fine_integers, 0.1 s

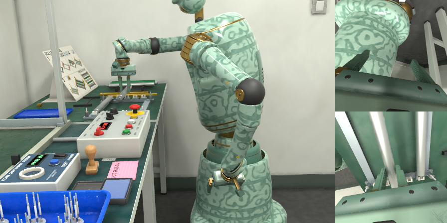R 512 5 838, 0 0 -100, 99 17 0, 24. L 28 258 485, 23 -59 -78, 93 37 -1, 110. Base. Camera -81 1602 1165, 23 -94 -25, -97 -22 -4
51155,538,83763,-20218,-24001,-7,2436,2797,25832,48484,14181,20980,-5148,11000,0,0,0

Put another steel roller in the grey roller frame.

51125,478,82912,-20238,-23980,-37,1535,2784,25816,48491,14178,20979,-5141,11000,1,4,4
